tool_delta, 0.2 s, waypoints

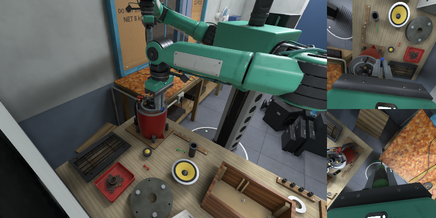R -77 200 876, 0 100 1, -22 -1 97, 29. L -3 345 471, 0 100 0, -60 0 -80, 9. Base. Camera 602, 2 61 79, 100 -4 0

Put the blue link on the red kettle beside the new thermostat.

R500500500500500500471 L452481501500500500491 B500500500
